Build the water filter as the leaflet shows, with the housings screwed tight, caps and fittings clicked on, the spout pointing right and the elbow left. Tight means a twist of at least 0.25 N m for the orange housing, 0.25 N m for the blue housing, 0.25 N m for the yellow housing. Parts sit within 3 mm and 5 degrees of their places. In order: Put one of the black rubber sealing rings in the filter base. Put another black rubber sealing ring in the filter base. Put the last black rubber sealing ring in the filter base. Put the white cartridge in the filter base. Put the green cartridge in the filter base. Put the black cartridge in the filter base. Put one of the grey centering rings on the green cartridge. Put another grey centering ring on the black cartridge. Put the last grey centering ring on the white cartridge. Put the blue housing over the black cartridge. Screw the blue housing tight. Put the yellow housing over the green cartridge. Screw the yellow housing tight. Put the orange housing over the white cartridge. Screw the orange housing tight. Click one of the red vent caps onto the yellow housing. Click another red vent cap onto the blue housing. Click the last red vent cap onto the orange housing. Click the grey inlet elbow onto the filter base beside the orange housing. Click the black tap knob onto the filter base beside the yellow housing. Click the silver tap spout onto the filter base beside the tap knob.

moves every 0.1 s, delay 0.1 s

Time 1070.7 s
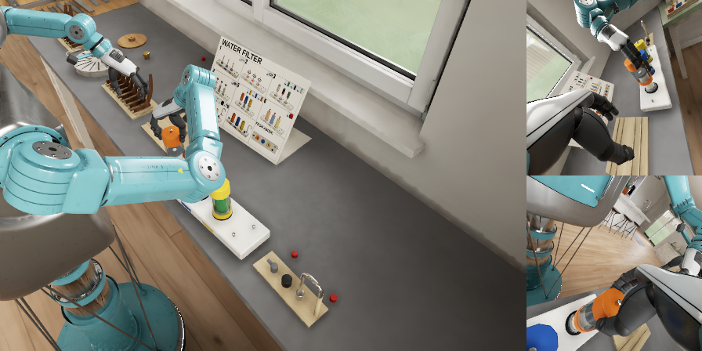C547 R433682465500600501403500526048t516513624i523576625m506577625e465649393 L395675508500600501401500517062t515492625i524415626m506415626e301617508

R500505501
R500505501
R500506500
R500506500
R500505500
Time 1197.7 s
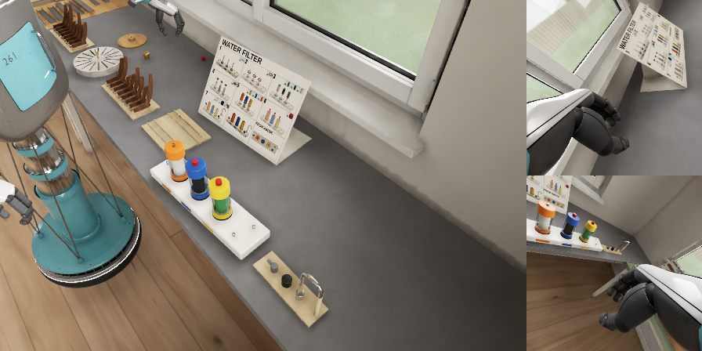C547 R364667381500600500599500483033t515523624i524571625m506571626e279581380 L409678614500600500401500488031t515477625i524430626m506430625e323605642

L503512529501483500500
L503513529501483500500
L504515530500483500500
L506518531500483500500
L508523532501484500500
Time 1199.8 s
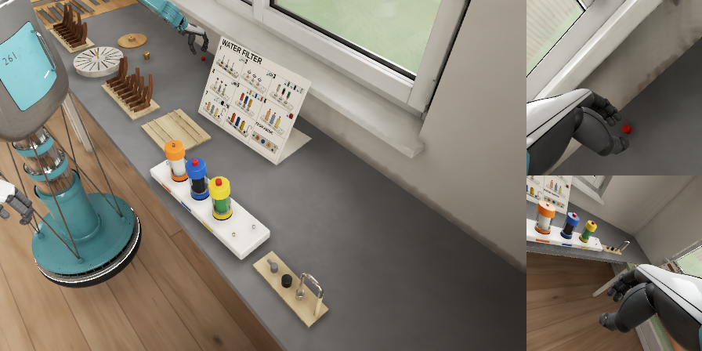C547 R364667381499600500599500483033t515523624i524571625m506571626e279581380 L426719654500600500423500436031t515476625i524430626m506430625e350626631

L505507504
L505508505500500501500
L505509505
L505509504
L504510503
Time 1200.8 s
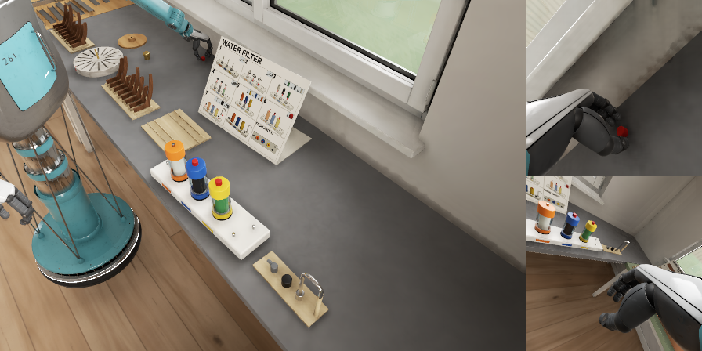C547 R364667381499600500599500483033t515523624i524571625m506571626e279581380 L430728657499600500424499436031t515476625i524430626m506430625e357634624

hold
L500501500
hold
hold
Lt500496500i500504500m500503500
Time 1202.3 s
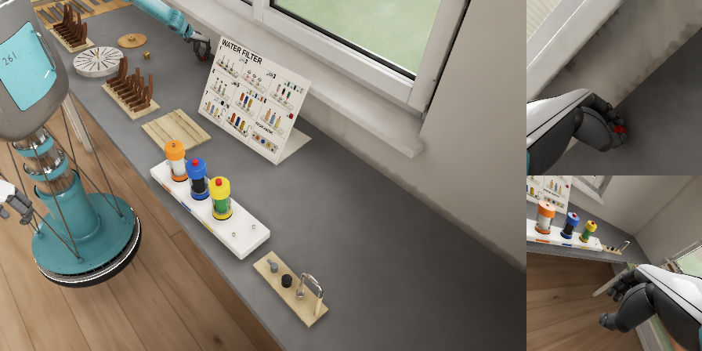C547 R364667381499600500599500483033t515523624i524571625m506571626e279581380 L430729657499600500424500436011t515468624i524444626m506441625e357636623

Lt502485496
Lt501487496i499506498
Lt501489497
Lm499506498
hold
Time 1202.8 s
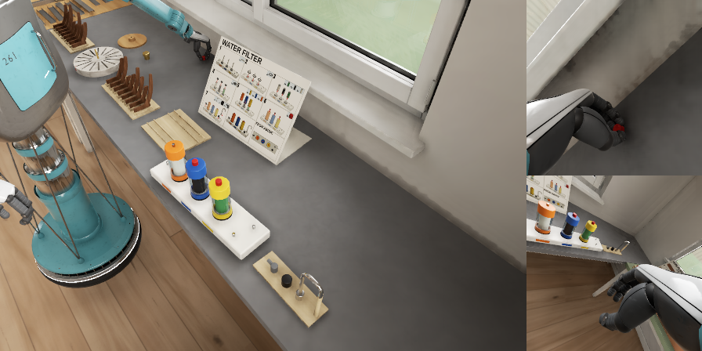C547 R364667381499600500599500483033t515523624i524571625m506571626e279581380 L430729657499600500424500436009t515465624i524443625m506440625e357636623

L499494499
L496482497
L491471493500500499500
L486463486500502499500
L484459481500504500500
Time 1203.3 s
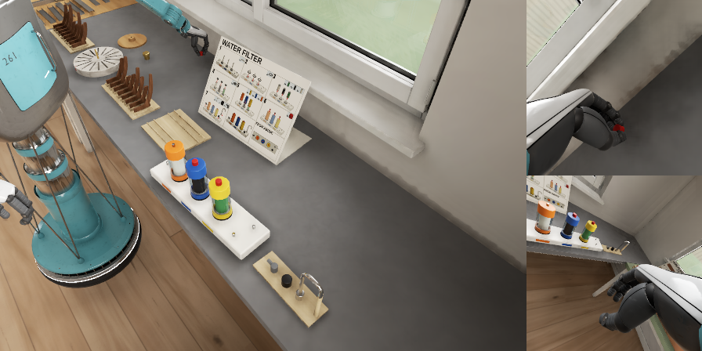C547 R364667381499600500599500483033t515523624i524571625m506571626e279581380 L427721655500600500423501436008t515465624i524443625m506441625e353629629

L483459478500504501500
L482460478499504500500
L482460479499504500500
L482461478499505501500
L482462475499506501500
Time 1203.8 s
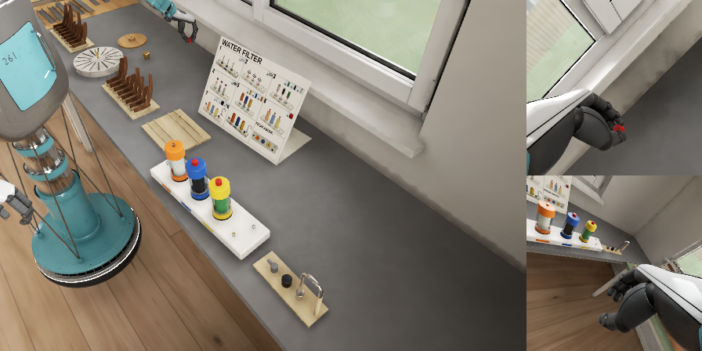C547 R364667381500600500599500483033t515523624i524571625m506571626e279581380 L419701645501600501419501441008t515465624i524443625m506441625e337614639

L483464472500506501500
L484467468500507501500
L486471463499508501500
L488476458499509501500
L491480455499510501500t500488496e496501501
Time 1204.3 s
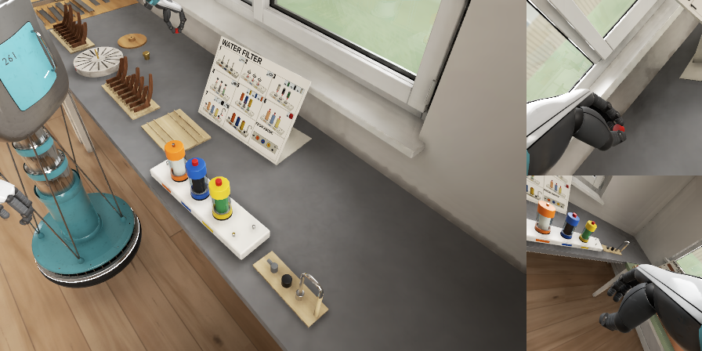C547 R364667381500600500599500483033t515523624i524571625m506571626e279581380 L411682629501600501413501451008t515465624i524443625m506441625e326606642

L492484454500511501500
L492486454500511501500
L493486453500511501500
L493487452499511500500
L493488453499511500500
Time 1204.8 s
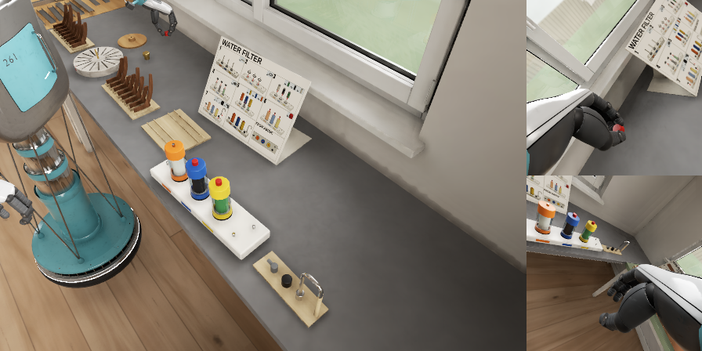C547 R364667381499600500599500483033t515523624i524571625m506571626e279581380 L406673605500600501405501468008t515465624i524443625m505440625e327607642

L494490453500510500500
L495492452500510501500
L495494451500509501500e534508489
L496497451500509500500
L496499452499509500500
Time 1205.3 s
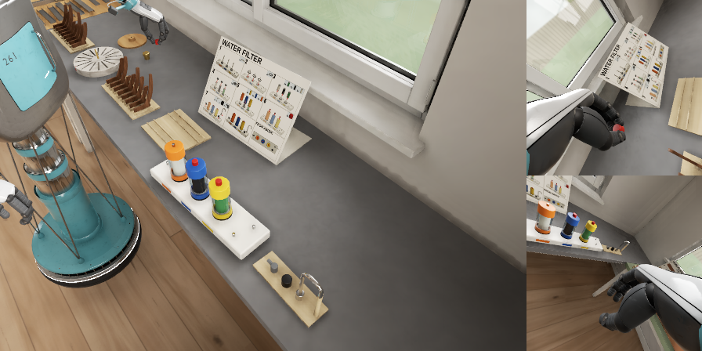C547 R364667381500600500599500483033t515523624i524571625m506571626e279581380 L403668577500600501401500488008t515465624i524443625m505440625e340612639

L496502452499509501500
L497501452500508500500e541512475
L497501451500508500500
L497500451500509500500
L497500450500509500500
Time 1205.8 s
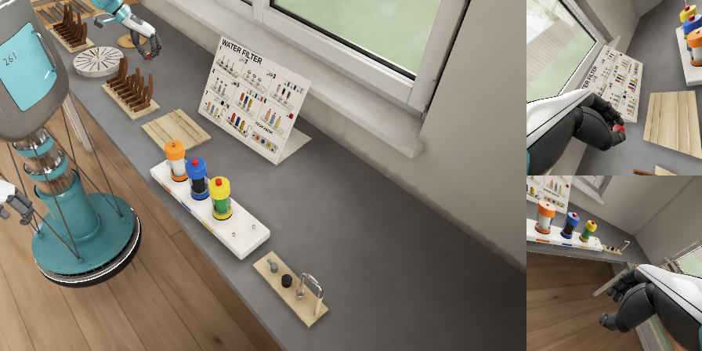C547 R364667381499600500599501483033t515523624i524571625m506571626e279581380 L401668554500600500400500502008t515465624i524443625m505440625e361618627

L496501451500508500500
L496502450499508500500e531508459
L496502453499508500500
L497501458500507500500
L498500467500506500500
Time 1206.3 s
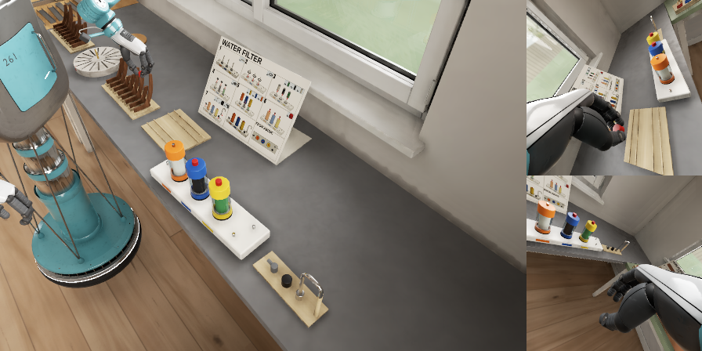C547 R364667381499600500599501483033t515523624i524571625m506571626e279581380 L399669526500600500402500518008t515465624i524444625m505440625e378623606

L499500476500504500500
L499500485499503500500
L499500493
Lm501506497
hold
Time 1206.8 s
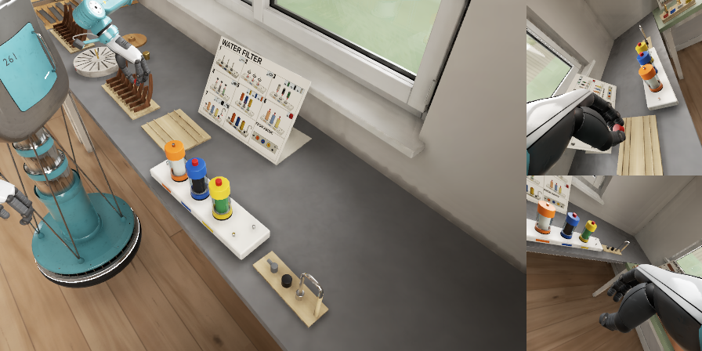C547 R364667381499600500599500483033t515523624i524571625m506571626e279581380 L399669516500600500403500524008t515465624i524444625m505440625e383625596

hold
B501498502
B502493507
B503485514
B506477522
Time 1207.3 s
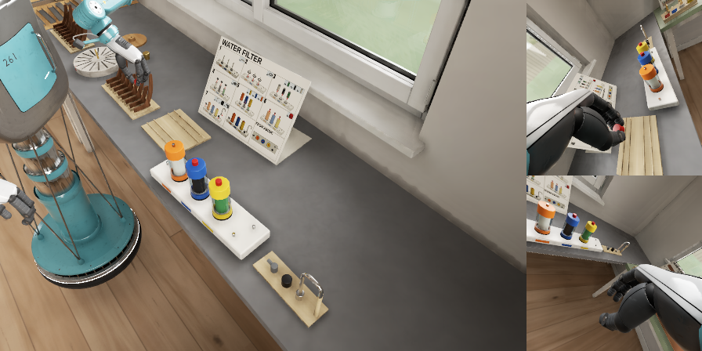C547 R366667380499600499599500484033t515523624i524571625m506571626e280581378 L399669516500600500403500523008t514465624i524444625m507440625e382625595

B508469529
L501500499501500500500 B510463535
B512457541
L500500499 B514451547
B516446553
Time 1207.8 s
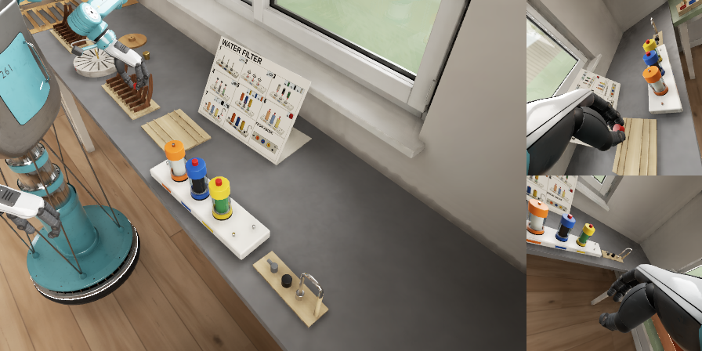C547 R385667370500600499600500497033t515523624i524571625m506571626e298581359 L400669510500600500400500510008t514465624i524444625m507440625e374625587

B517442557
B518439559
B519436562
Lt502489497m499507497 B520435564
B521434564
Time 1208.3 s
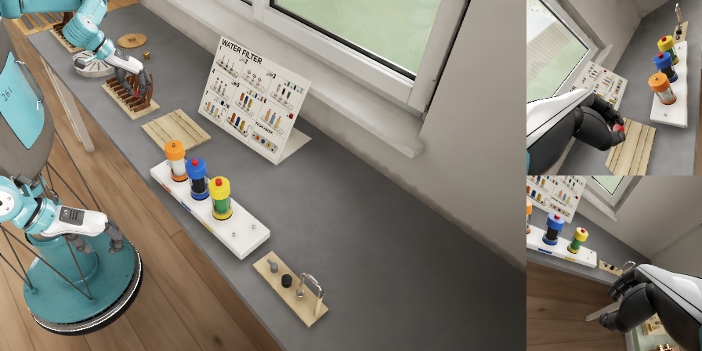C547 R421667360500600499598501520033t515523624i524571625m506571626e337581330 L404669499500600500401500487008t514465624i524444625m507440625e361625569

B521434564
B520435564
B519437562
B518439559
B517443555
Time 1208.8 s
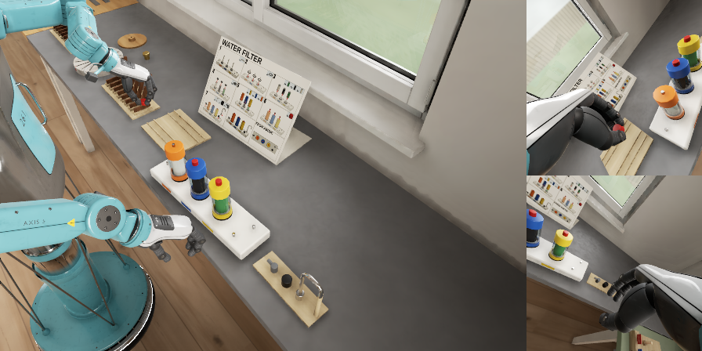C547 R461667358500600499590501543033t515523624i524571625m506571626e388581310 L411669489500600500407500463008t515465624i524444625m506440625e352625546

B515447551
B513452546
B512458541
B510465535
B508472528
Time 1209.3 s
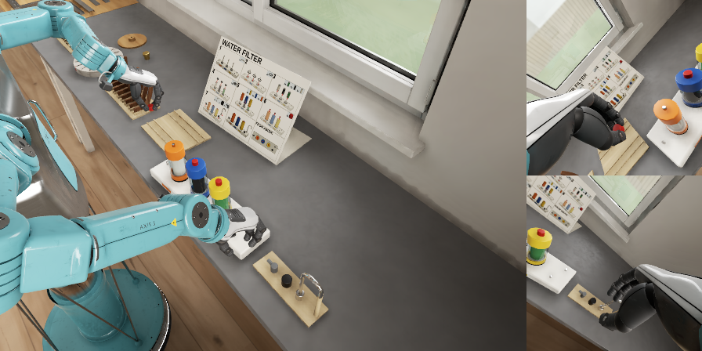C547 R491667363500600499581501559033t515523624i524571625m506571626e429581302 L417669483500600500415500447008t515465624i524444625m506440625e350625528

B505479520
B503486513
B501493506
hold
hold
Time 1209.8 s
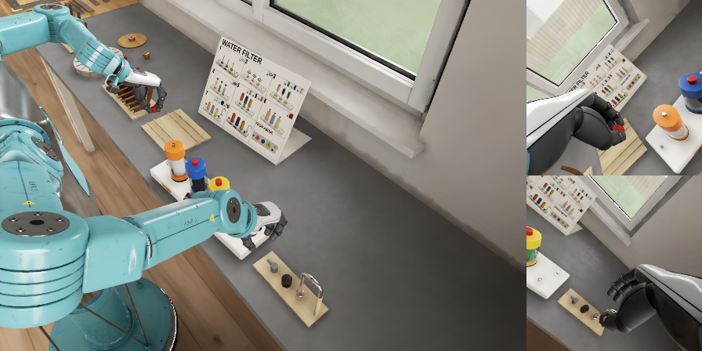C547 R500667366500600499577501563033t515523624i524571625m506571626e445581301 L420669481500600500418500442008t515465624i524444625m506440625e349625521

hold
hold
L504503495
L508507490500500499500
L511510486500500498500
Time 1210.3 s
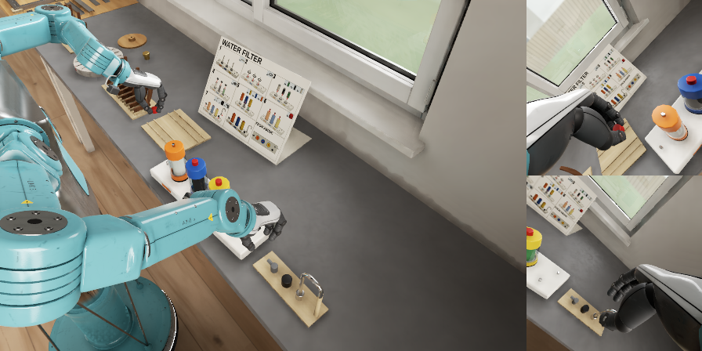C547 R499667366500600499577500563033t515523624i524571625m506571626e444581301 L421670480500600500418500442008t515465624i524444625m506440625e350625521

L513512483500500497500
L514514481499500497500
L515514481499500497500
L514515482
L513516483500500498500e516509488
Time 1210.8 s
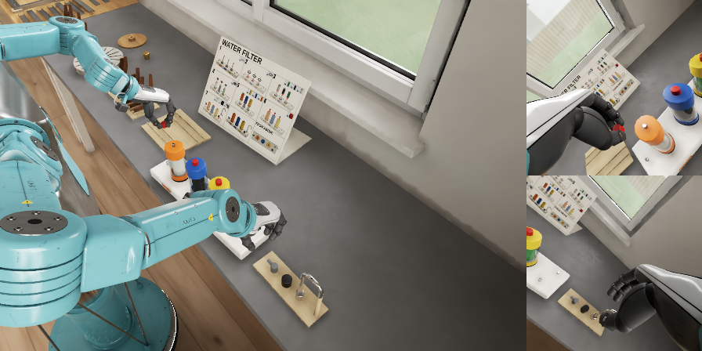C547 R499667366500600499577500563033t515523624i524571625m506571626e444581301 L427676472504600499418503442008t515465624i524444625m506440625e359631515

L511516486
L509514489
L506512492
L505509494
L503505497
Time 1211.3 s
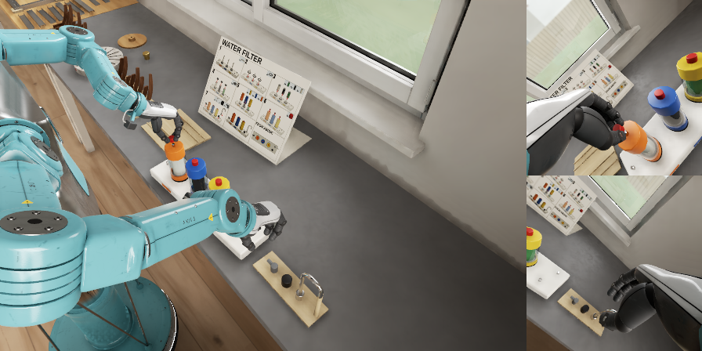C547 R499667366500600499577500563033t515523624i524571625m506571626e444581301 L433684464506600500419504442008t515465624i524444625m506440625e365636509

hold
hold
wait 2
L499501500
hold
L499502501
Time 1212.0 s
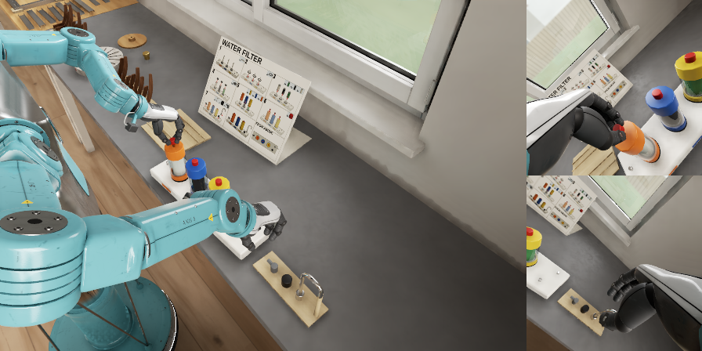C547 R499667366500600499577500563033t515523624i524571625m506571626e444581301 L433685464506600499419504442008t515465624i524444625m506440625e366637509

L500502501t501489496i499505499
L500503500
L500503500
L500503500
L500502500t500493498i499503499m500505498
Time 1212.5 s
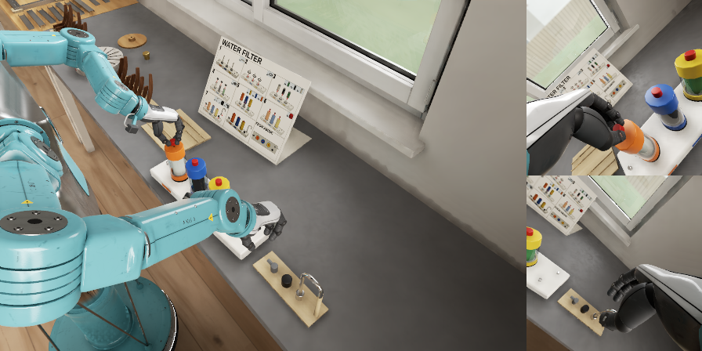C547 R499667366500600499577500563033t515523624i524571625m506571626e444581301 L433686464506600500419505442008t515464624i525443626m506440625e365638509

L500502500
L500502500
L499503500
L499504500
L500504500
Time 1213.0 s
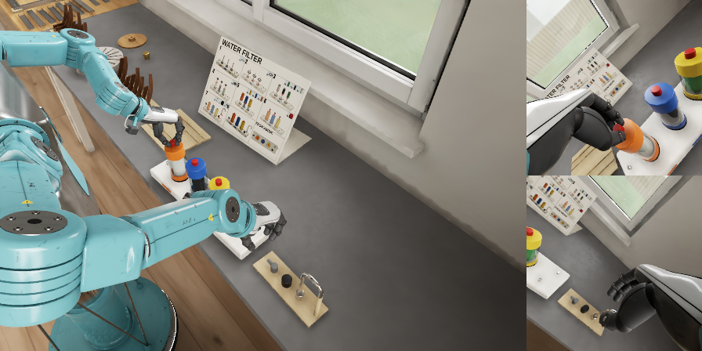C547 R499667366500600499577500563033t515523624i524571625m506571626e444581301 L433687464506600500419505442008t515465624i524443626m506440625e365638509

hold
L500502500
hold
hold
hold
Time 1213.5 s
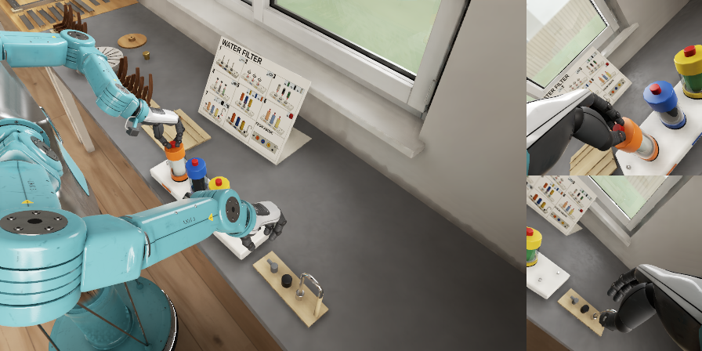C547 R499667366500600499577500563033t515523624i524571625m506571626e444581301 L433689464506600499419504442008t515465624i524443626m506440625e365639508

L500501500t501488496i498506497m500507496
L501503500t501484495i498508497m500509496
L501505499
L500506499t502483494m500509496
Lt502480493i498509497m499511495
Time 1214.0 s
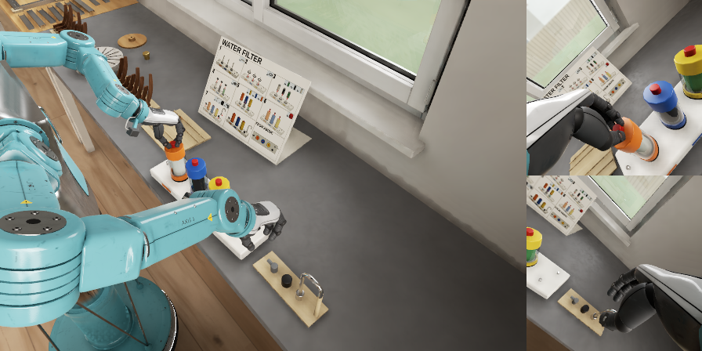C547 R499667366500600499577500563033t515523624i524571625m506571626e444581301 L433689464506600500419505442007t515465624i524444625m506440625e365639508

Lt503478491i497510496m499512494
Lt503477491m499513494
hold
Li498510496
L500505500
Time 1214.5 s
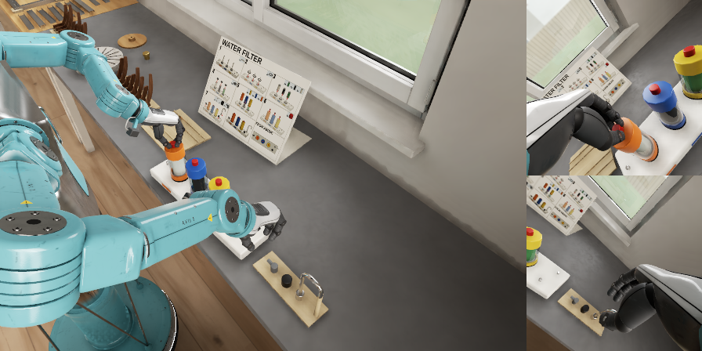C547 R499667366500600499577500563033t515523624i524571625m506571626e444581301 L433689464506600499419505442006t514464624i523444625m505441625e365639508

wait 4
L500506500
hold
hold
L500505500t502488496i499505498m500507497
L500504500t500501500i500501500m500501500
L500503500i500499500m500499500
L500502500t500502500i500499500m500498500
L500499500500500501500t500502500i500498500m500498500
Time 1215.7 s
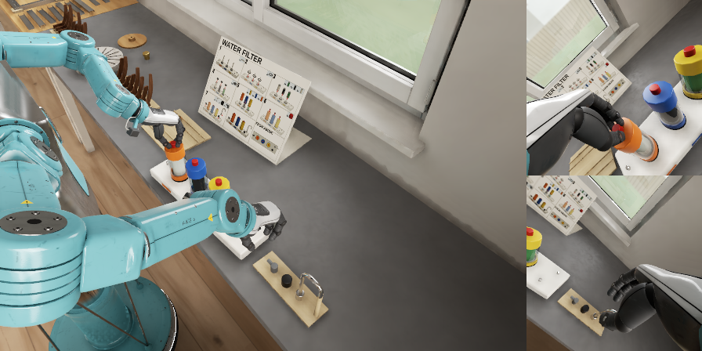C547 R499667366500600499577500563033t515523624i524571625m506571626e444581301 L433689464506600499419505442008t514465624i524443626m505440625e365639508

L500496500500500502500t500503500i500497500m500497500
L500494500501500503500t500507500i500492499m500494500
L500493500501500503500t501506501i500493500m501494500
L501493500500501503500t501504501m501498500
L500494501500501503500m501501500
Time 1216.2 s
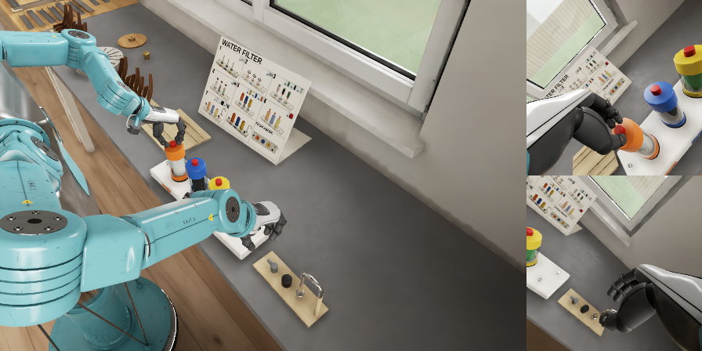C547 R499667366500600499577500563033t515523624i524571625m506571626e444581301 L433687464502600500418502442021t514471624i524436625m505433625e366638508

L500496501
hold
hold
hold
Lt500494500i500506500m500504501
hold
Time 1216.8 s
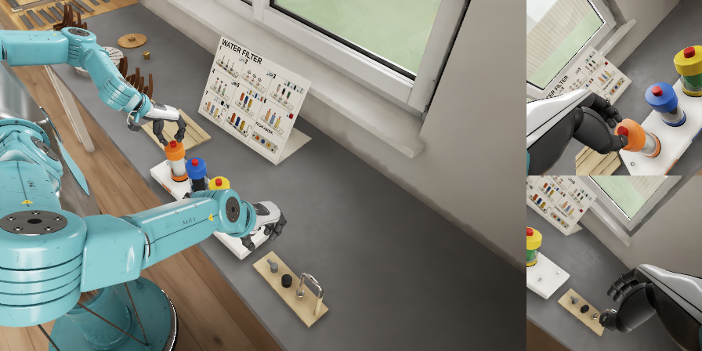C547 R499667366500600499577500563033t515523624i524571625m506571626e444581301 L433685464500600500418500443023t515472625i524434626m506434625e367637508

Li500506500m500505500
Lt500495500i500506500m500506500
Lt500495500i500506500m500506500
Lt500495500i500506500m500506500
Lt500495500i499506500m500501500
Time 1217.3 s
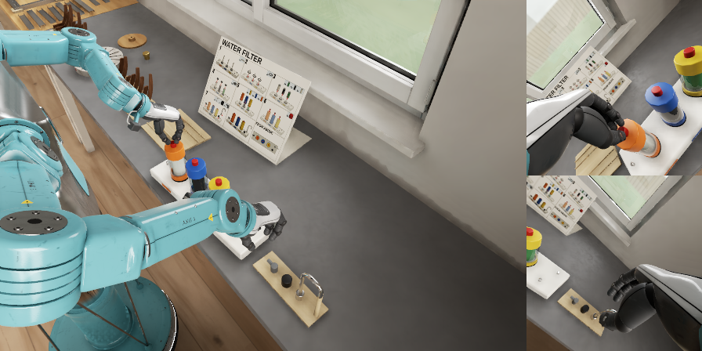C547 R499667366500600499577500563033t515523624i524571625m506571626e444581301 L433685464500600500418500443005t515464625i524444626m506442626e367637508

L500502500t500495500m500501499
L499504499m500503499
L499505499t501497498i499503498m500504498
L499506499t501495497i499504498m500505498
hold
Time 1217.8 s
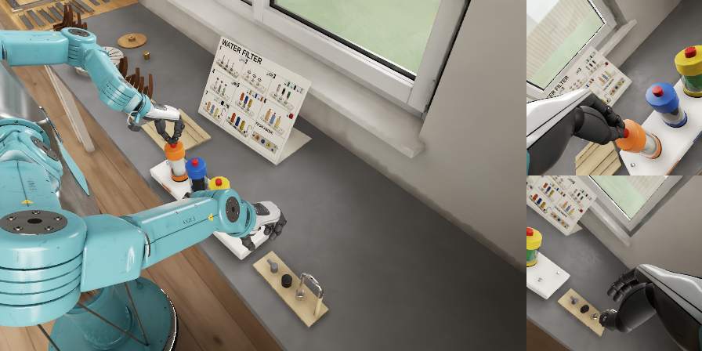C547 R499667366500600499577500563033t515523624i524571625m506571626e444581301 L433685465500600501418501443000t515459624i523449625m506443625e367637508

hold
L498506498
Lt501495499
hold
L498506498
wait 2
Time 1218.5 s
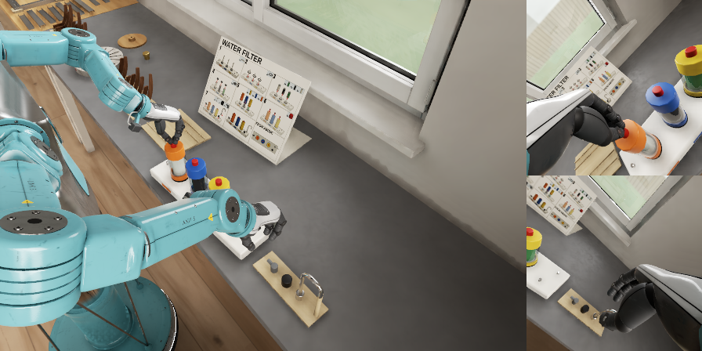C547 R499667366500600499577500563033t515523624i524571625m506571626e444581301 L434686465501600501418501443000t515459624i523449625m506443625e367637508

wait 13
R502506503500501500500 L498496500
R503513506 L496484502
R504519509499502499500 L494471507500501500500m500503499
R505522511498503499500 L490467513500503500500t501495499i499504499m500502500
R506523513498503499500 L484475521500507500500t501494498m500503500e475481522
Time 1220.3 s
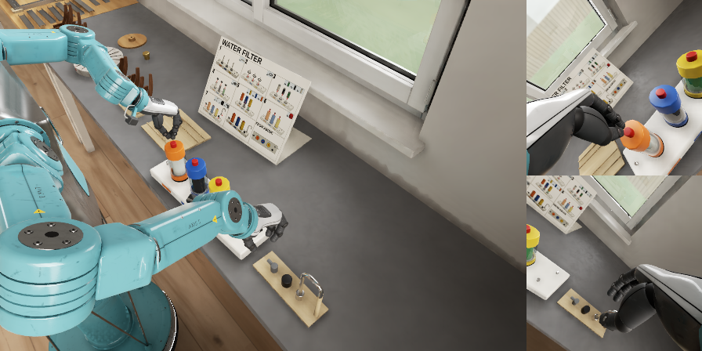C547 R500672368500600499578500562033t515523624i524571625m506571626e447587301 L432679466500600500418500443000t515458624i523449625m506447624e366634510

R506524513498503498500 L477486528500511501500t501493497i499505498m500503499
R505524513499503498500 L473494532500513501500t501492497m499504499
R505524513499503499500 L472498533499514500500i499505498
R505525513498503499500 L472499533499514500500
R505525513498502499500 L472499533500514500500m500503498
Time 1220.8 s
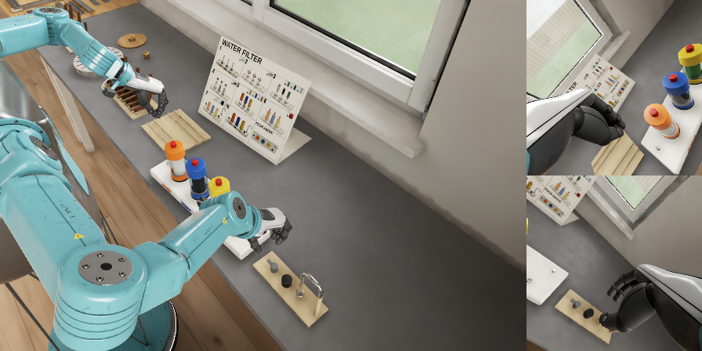C547 R504684375502600496582501557033t515523624i524571625m506571626e455604303 L420672480500600500408500460000t515457623i524450625m506449625e344627522

R505524512499502499500 L473499532500514500500e443483508
R505524511499503499500 L473500532499514501500
R505525511499503499500 L472500532499515501500
R504526510499502499500 L472500532500515500500
R503526508499502499500 L472500533500514500500
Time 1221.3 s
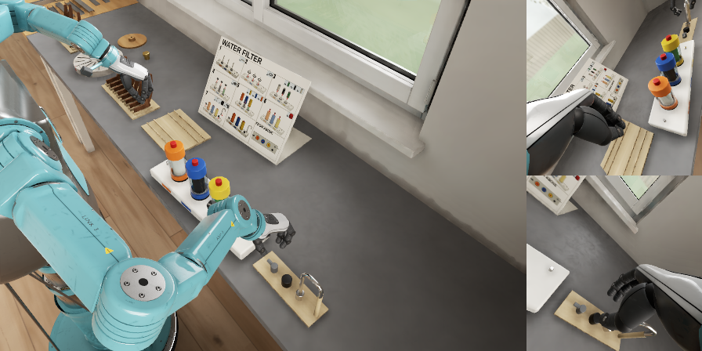C547 R506696381503600494584501554033t515523624i524571625m506571626e459620309 L407671496499600500401499483000t515457623i524450625m506449624e315619525

R503526506 L472500533500514501500
R502527504499501499500 L472501532500514501500
R501527503 L472501531500514500500
R500525502 L475500529500513500500
R500521501 L479500525500512500500
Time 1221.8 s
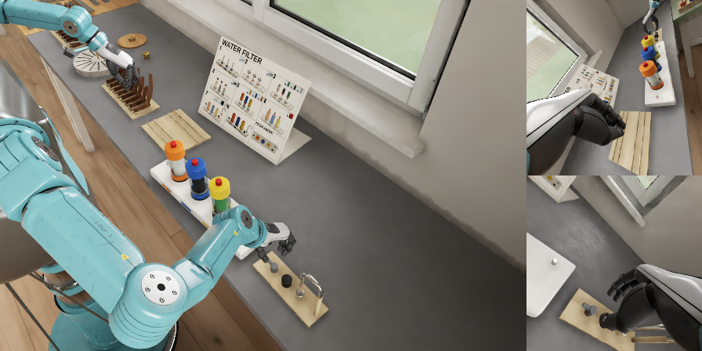C547 R508712384504600492586501551033t515523624i524571625m506571626e460632314 L390671514499600500401499511000t515457623i524450625m506449624e296613520

R500516500 L484500519500509500500
R500512499 L488500513500506500500
L493500506
R500502500 L498500502500501501500
hold
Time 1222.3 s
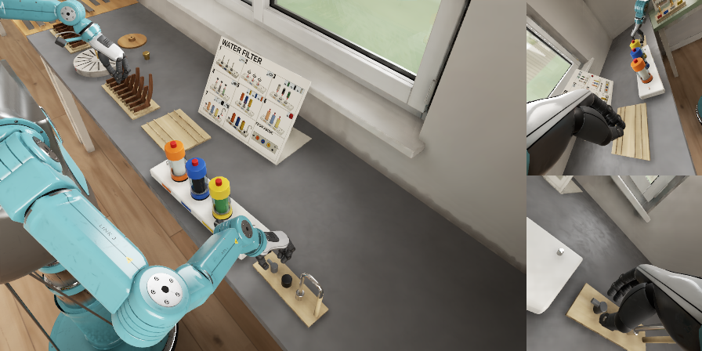C547 R507719384504600492586501551033t515523624i524571625m506571626e459637316 L382671523500600500403500525000t515457623i524450625m506449624e291612518

hold
hold
R501502500
R501506500
R500509500
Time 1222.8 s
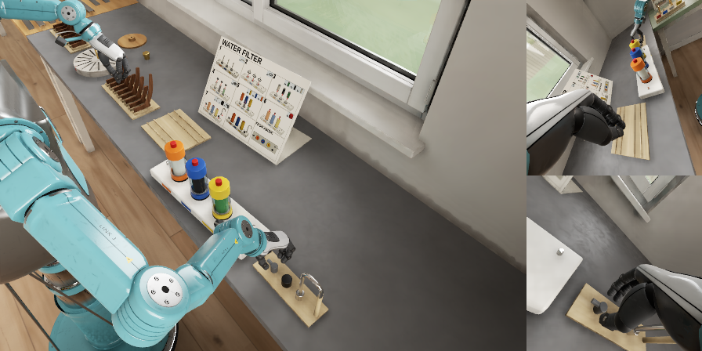C547 R508720384504600492586501551033t515523624i524571625m506571626e459637316 L382671523499600500403499525000t515457623i524450625m506449624e291612518

R499510500
R500510500
R500509500501500499500
R500507500
R500505501500500500500
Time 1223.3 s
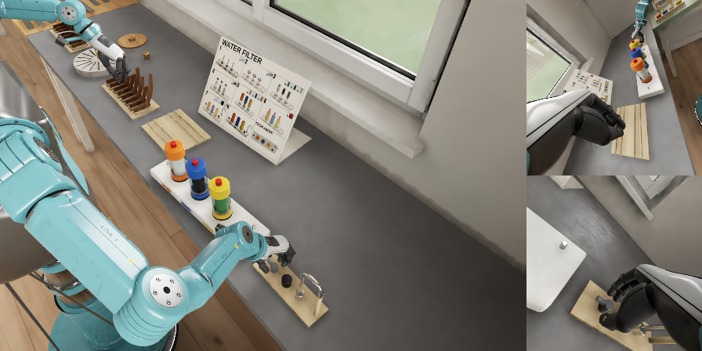C547 R508725384505600492586500552033t515523624i524571625m506571626e458640317 L383671523499600500403499525000t515457623i524450625m506449624e291612518

hold
hold
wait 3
Rt501505500i500495500m500495500
hold
Rt500505500i500495500m500494500
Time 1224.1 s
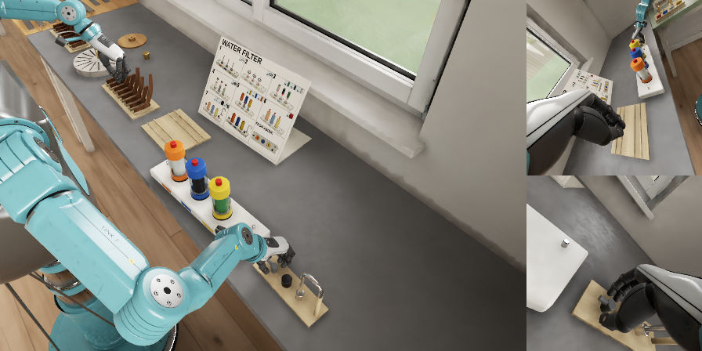C547 R508726385505600492586500552031t515524624i524570626m506570626e458641318 L383671523499600500403499525000t515457623i524450625m506449624e291612518

Rt500504500i500494500m500494500
Rt500504500i500495500m500494500
Rt500504500i500494500m500494500
Rt500504500i500494500m500494500
Rt500499500i500494500m500499500
